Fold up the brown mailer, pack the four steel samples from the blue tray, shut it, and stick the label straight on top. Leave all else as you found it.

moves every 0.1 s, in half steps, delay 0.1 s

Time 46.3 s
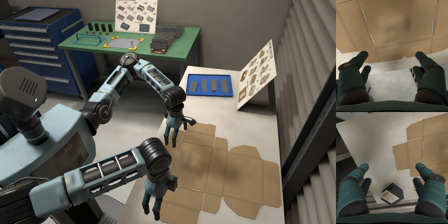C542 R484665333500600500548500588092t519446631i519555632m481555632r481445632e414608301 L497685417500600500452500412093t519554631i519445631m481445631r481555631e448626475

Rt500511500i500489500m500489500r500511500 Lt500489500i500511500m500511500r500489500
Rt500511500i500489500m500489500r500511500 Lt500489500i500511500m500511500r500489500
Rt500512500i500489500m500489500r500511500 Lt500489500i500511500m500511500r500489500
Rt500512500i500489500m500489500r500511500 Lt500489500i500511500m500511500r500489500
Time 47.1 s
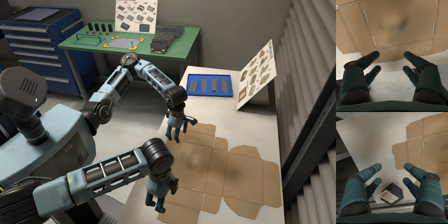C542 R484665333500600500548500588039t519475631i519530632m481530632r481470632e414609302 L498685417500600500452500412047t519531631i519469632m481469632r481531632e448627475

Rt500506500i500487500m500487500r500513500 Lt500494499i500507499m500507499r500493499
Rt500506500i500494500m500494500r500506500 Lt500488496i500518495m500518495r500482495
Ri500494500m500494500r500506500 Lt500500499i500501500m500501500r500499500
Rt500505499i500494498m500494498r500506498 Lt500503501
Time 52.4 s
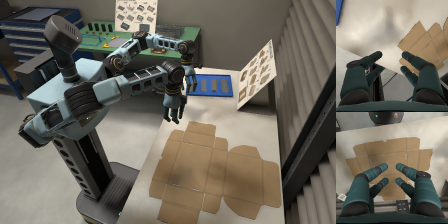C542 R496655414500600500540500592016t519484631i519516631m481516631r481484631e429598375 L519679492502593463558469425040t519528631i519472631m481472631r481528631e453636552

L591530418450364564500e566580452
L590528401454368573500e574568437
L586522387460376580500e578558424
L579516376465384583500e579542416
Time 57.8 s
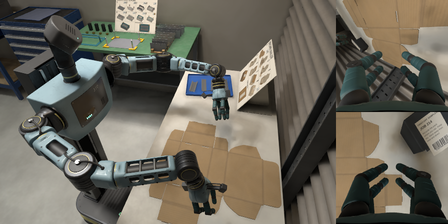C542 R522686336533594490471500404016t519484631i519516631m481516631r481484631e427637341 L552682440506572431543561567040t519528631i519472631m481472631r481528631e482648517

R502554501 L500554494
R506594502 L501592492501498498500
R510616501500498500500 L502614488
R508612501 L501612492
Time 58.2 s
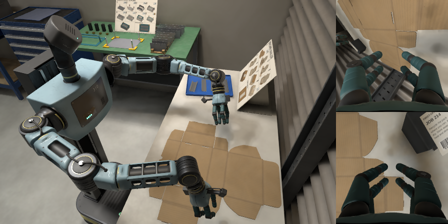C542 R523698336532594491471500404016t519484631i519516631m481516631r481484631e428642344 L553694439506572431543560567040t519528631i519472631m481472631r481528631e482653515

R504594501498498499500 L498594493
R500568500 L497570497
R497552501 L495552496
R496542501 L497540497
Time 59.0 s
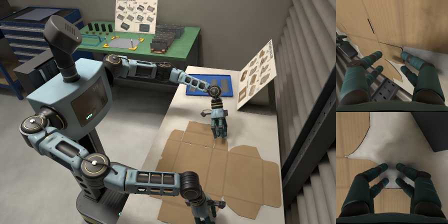C542 R524714336533594490472500404016t519484631i519516631m481516631r481485630e431650350 L553711438507572431543560567037t518525630i519472631m481472631r481528631e481659510

Lt501505501
Rr500498501 Lt501506501
Lt501508502
R492510504 L490502497
R482504509r500497502 L480498498t501509502
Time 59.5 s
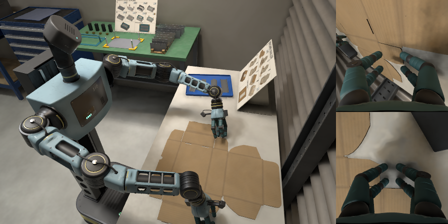C542 R524714336533594490472499404016t519484631i519516631m481516631r481485630e431650350 L553711438507572431543560567036t518524630i519472631m481472631r481528631e481659510

R468500515m500501501 L463496503t501510502
R450498520r500496502 L447496508t501510501
R434498523m500501501 L432496516
R423500526e436504430 L424498522
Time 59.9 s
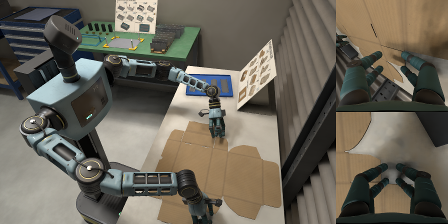C542 R521714338533594490472499404016t519484631i519516631m481516631r481485631e427649343 L549711438507572431543560567039t518527631i519472631m481472631r481528631e480659516

R417500524r500496501 L419502525
R417500524m500499500r500497501 L417502524
R417500522 L417504524
R419502525 L417504524t501504501
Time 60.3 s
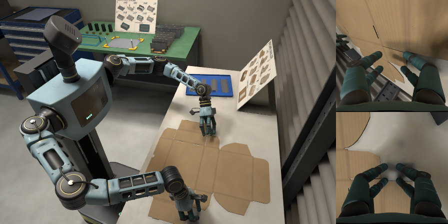C542 R509714342533594490471500404016t519484631i519516631m481517632r481483632e416649332 L537710442508572431543559568042t519530631i519472631m481472631r481528631e474658528

R419502525r500499500 L417504524t501503501
R419502525 L417504524
R419502525 L417504524t500503500
R419502525r500499500 L417504524t500503500
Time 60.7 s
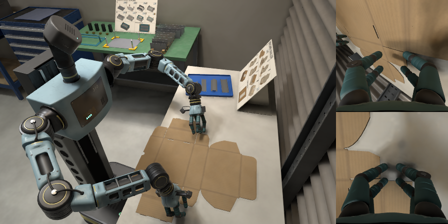C542 R494714347533594490472500404016t519484631i519516631m481516631r481483632e405649324 L523710446508572431544559568041t519530632i519472631m481472631r481528631e466653539

R418502527 L417504524t500502500
R418500527r500499500 L419502525
R421500525r500499500 L421502525
R426500523r500499500 L426502523
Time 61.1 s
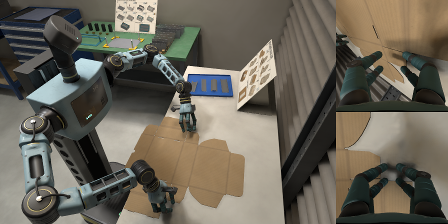C542 R482714351533594490472500404016t519484631i519516631m481516631r481483631e396649320 L510710450508572431544559568041t519529631i519472631m481472631r481528631e460648547

R446490519500502500500r500501500 L450494520
R474472511r500501500 L484478516t500502501
R496462513503508499500 L523466514495504503500
R500464525507516498500 L550460507486506506500t500499500
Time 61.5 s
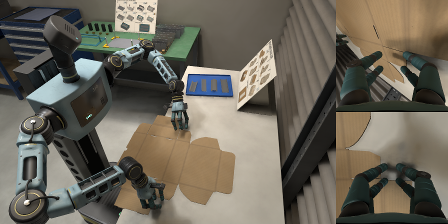C542 R474713354533594490471500404016t519484631i519516631m481516631r481483631e392648319 L503710453507572431543560568043t519531631i519472631m481472631r481528631e456644549

R493476556514532496500 L568464498473510512500t500497500
R479486592521552492500 L586470487457516518500
R468494626526568489500e553522525 L599472479443520522500t500498500
R462496647531580487500 L610474472433522525500
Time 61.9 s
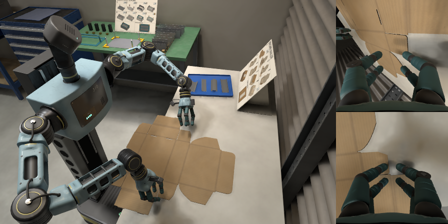C542 R473708361534594490457506410016t519484631i519516631m481516631r481484631e394648319 L513704453500564423543570558041t519529632i519472631m481472631r481528631e460648547

R460498659534586486500 L603476472434520523500
R458496661536590486500 L583480476444516518500
R457496663536592484500 L554486481461512511500
R455496664536592484500 L526492489479506506500
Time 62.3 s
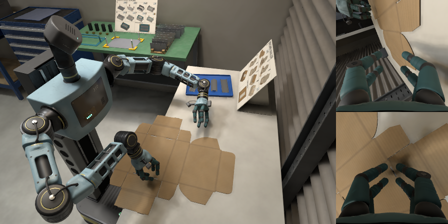C542 R467708389537592490420526447016t519484631i519516631m481516631r481484631e410657330 L531699449481529406536591521040t519528632i519472631m481472631r481528631e473664525

R455496664536590484500e599544617
R456496660536588486500e603508625
R461498643531580487500e594482620
R468504616526564489500e572478604
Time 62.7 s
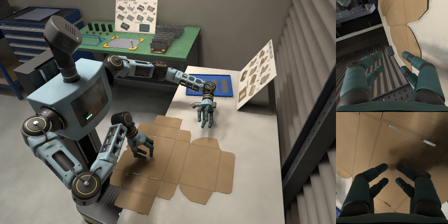C542 R461707412539591489408539492016t519484631i519516631m481516631r481484631e422663344 L533698448479523405534593514040t519528632i519472631m481472631r481528631e474665522

R476516583519544493500e547484578
R482532551512526495500e530484551
R487540527e518488531
R492538512
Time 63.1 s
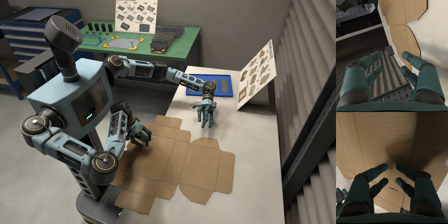C542 R457709429540591487413542524016t519484631i519516631m481516631r481484631e433660359 L533698448479523405534593515040t519528632i519472631m481472631r481528631e474665522

R494534506
R496528501
R496524501m500501500
hold
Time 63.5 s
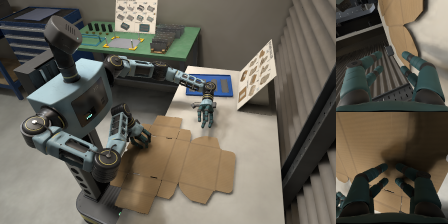C542 R456715430541590487413543526015t519484631i519515631m481514631r481484631e433659361 L533698448479523405534593515040t519528632i519472631m481472631r481528631e474665522

hold
Ri500502501m500503501
Rm500504501
Ri500503501
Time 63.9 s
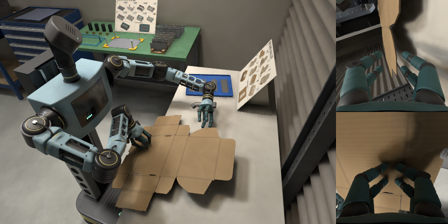C542 R456717430541591488413542526014t519484631i519514631m481514631r481484631e433660361 L533698448479523405534593515040t519528632i519472631m481472631r481528631e474665522

Rm500504501
Ri500504501m500504501
Rm500504501 L497500497
L500512485496500507500
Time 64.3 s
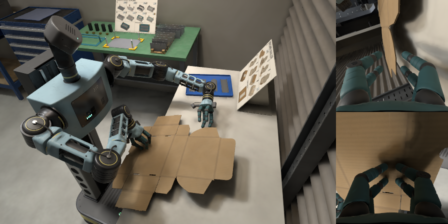C542 R456717431541591488413542526015t519484631i519515631m481515631r481484631e433660361 L533698448479523405534593515040t519528632i519472631m481472631r481528631e474665522

L501524471491502514500
Ri500503501 L497524451489502515500
L489516436490502512500
Rm500503501 L482508425492502506500
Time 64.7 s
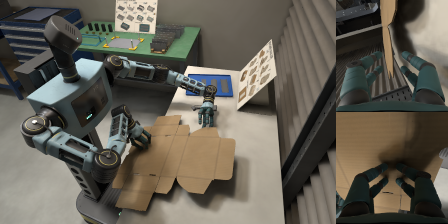C542 R456717431541591488413542526016t519484631i519516631m481517631r481484631e433660361 L534701443477517404528595510040t519528632i519472631m481472631r481528631e476668514

L475502419491502503500
L475500421491502501500
L476498430493502502500
Rm500502501 L483498453
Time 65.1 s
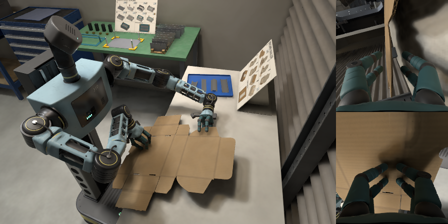C542 R456717431541591488413542526017t519484631i519517631m481517631r481484631e433660361 L530702430475512404526596505040t519528632i519472631m481472631r481528631e476671509

hold
Ri500502501
Rm500501501 L497498497
Ri500501501
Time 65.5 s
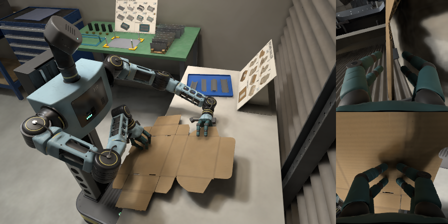C542 R456717431541591488413542526017t519484631i519517631m481517631r481484631e433660361 L529702426474511404526597504040t519528632i519472631m481472631r481528631e476672508

hold
R499500497m500501500 Lt500494500i500506500m500506500r500494500
Ri500501500
Lt500493500i500506500m500506500r500494500
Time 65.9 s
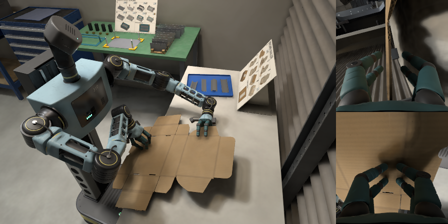C542 R456717431540591488413542526017t519484631i519517632m481517632r481484631e433660361 L529702426474511404526597504035t519525632i519474631m481474631r481526631e476671508

Lt500493500i500506500m500506500r500494500
Rm500500499 Lt500493500i500506500m500506500r500494500
Lt500493500i500506500m500506500r500494500
Lt500493500i500506500m500506500r500494500
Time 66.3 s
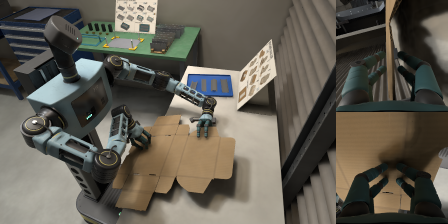C542 R456717431540591488413542526017t519484631i519517631m481517631r481484631e433660361 L529702426474511404526597504019t519517632i519481631m481481631r481519631e476671508

Ri500501500m500499500 Lt500493500i500506500m500506500r500494500
Ri500501500 Lt500493500i500506500m500506500r500494500
Ri500500499 Lt500493500i500506500m500506500r500494500
Ri500499500 Lt500495500i500506500m500506500r500494500
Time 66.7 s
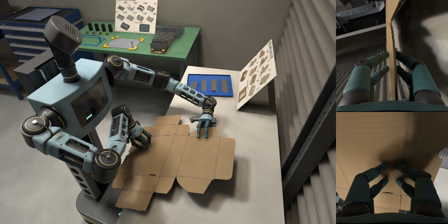C542 R456717430540591488413542526017t519484631i519517631m481516631r481484631e433660361 L529702426474511404526597504004t519508632i519488631m481488631r481512631e476671508

Lt500497500i500506500m500506500r500494500
Ri500500501 Lt500497498i500502499m500502499r500498499
Lt500484492i500519490m500519490r500482490
Lt500473483i500535475m500534475r500467476
Lt500467475i500543461m500543462r500459463
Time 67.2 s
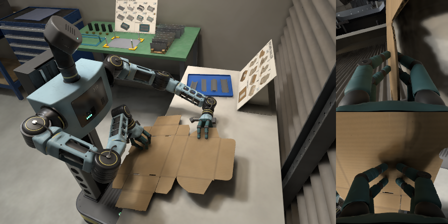C542 R456717430540591488413542526016t519484631i519516631m481516631r481484631e433660361 L529702426474511404526597504000t519505632i519491631m481492631r481506630e476672508

Lr500461465
Lt500469476i500542463m500541464
R501498498
R507482498
R519464493501498498500
R538454485498498493500
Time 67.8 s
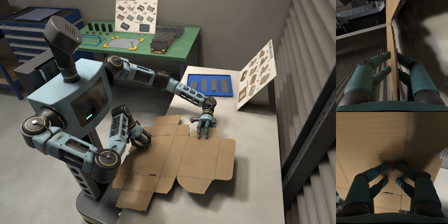C542 R456716430540591488413542526017t519484631i519517631m481516631r481484631e433659361 L529702426474510404526597504000t519504631i519492631m481493630r481505630e476672508

R554456475497498491500 L496498499500500500500
R564462470496500486500
R562472469496500486500 L496498499499500497500
R545494477496500486500 L494498500493500487500
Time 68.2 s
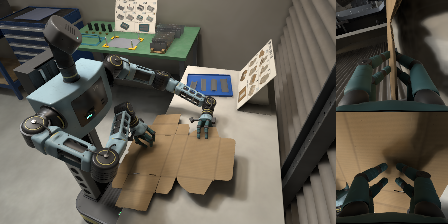C542 R465709426545588486415547525017t519484631i519517632m481516631r481484631e434654358 L529702426474510404526597503000t519504631i519492631m481493630r481505630e476672508

R523520486496500486500 L491498501489502476500
R507538492496500486500 L489498503486502466500
R501542496497500489500 L487496502484502464500
R499530497499500491500 L478482504483502461500
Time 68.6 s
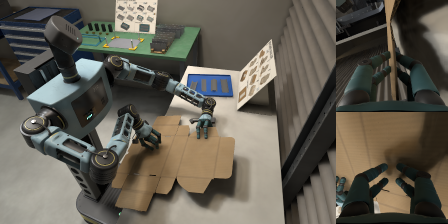C542 R470712424551584484419554524017t519484631i519517631m481516631r481484631e433656358 L528702426475508404538593498000t519504631i519492631m481493630r481505630e475673509

R499518497i500501500 L468466507482504459500
L453444510477508447500
Ri500504502m500504502 L436430516471510432500
Ri500506503m500506503 L421424519470508421500
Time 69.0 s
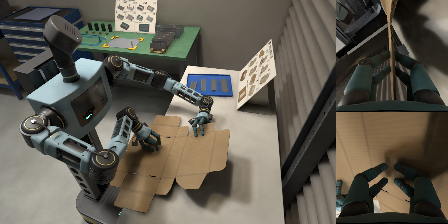C542 R470714424554583484420556523011t519484631i519511629m481511629r481484631e433656358 L524696427475503403560579487000t519504631i519492631m481493630r481505630e472673517

Ri500507503m500507503 L407426523470506415500
Ri500508503m500508503 L397438526473504414500
Ri500509503m500508503 L388450530475504414500
Ri500509503m500509503 L383466530475504414500
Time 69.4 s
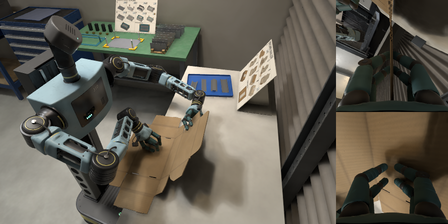C542 R470714424554583484420556523012t519484631i519512630m481512630r481484631e433656358 L512686431474501404586545477000t519504631i519492631m481493630r481505630e466672528

Ri500509503m500509503 L381480532475504414500e437466579
Ri500510503m500509503 L382496530475504414500t500469477i500542462r500462467
Ri500510503m500510503 L386510529476504417500
Ri500510503 L404518524481504429500
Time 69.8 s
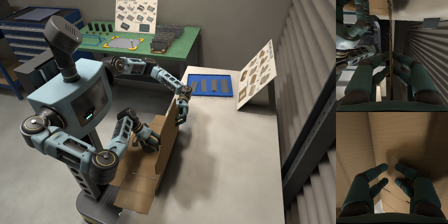C542 R470714424554583484421556523014t519484631i519514631m481514630r481484631e433656358 L492682437473500404596490474000t519504631i519492631m481493630r481505630e453666544

R495504494m500510503 L428522517486502445500
R490492478500500500500i500511503 L455518509492502466500
R481480454501500498500m500511503 L475514505
R473478426 L487510500500502494500
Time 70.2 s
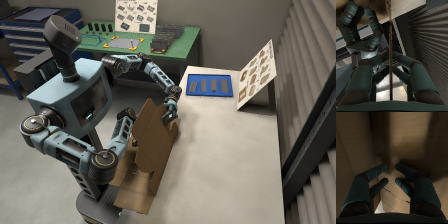C542 R470713423554583484421556523017t519484631i519517632m481517632r481484631e432655355 L481684440473500404588459475000t519504631i519492631m481493630r481505630e448664548

R468482402503500497500
R459490363505500497500i500496499m500496499e414462372 L494506498501500498500
R452494327509500499500i500493498m500493498 L494506498
R446494298520500502500i500493498m500492498 L494508498501500498500
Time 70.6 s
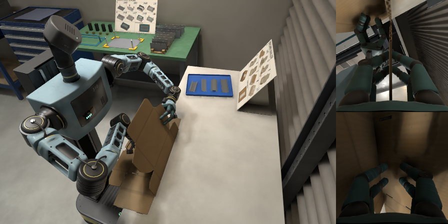C542 R465711406556582486422558524022t519484631i519522633m481522633r481484631e420650335 L480685440472499404587457475000t519504631i519492631m481493630r481505630e447663549

R443492287531498508500i500495498
R451490296545496516500 L496508499501500498500
R461488318553494519500 L496508499
R478488357550496514500
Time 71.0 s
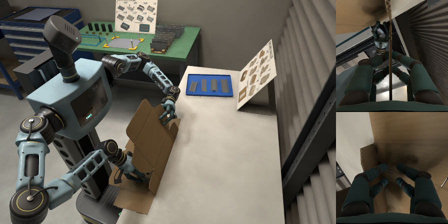C542 R457711377552585499419550530017t519484631i519517631m481517632r481484631e387643317 L479685440472500404586455475000t519504631i519492631m481493630r481505630e447663549

R489494396540498506500 L498506499502500501500
R497512436524498503500 L498506499502500501500
R498528466 L496508501501500496500
R498528487504500501500 L480518504497500484500
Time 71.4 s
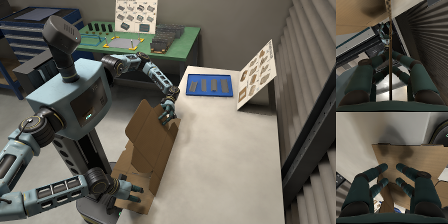C542 R454710357546586522415536539016t519484631i519516631m481516631r481484631e362640316 L479685440472500404585454475000t519504631i519492631m481493630r481505630e447663549

R495518496 L459534510492500466500
R494508500 L436558516485500443500
R494506500i500503502 L424576520479500426500
R496504501 L424584520479500422500i500542461m500541463r500463468
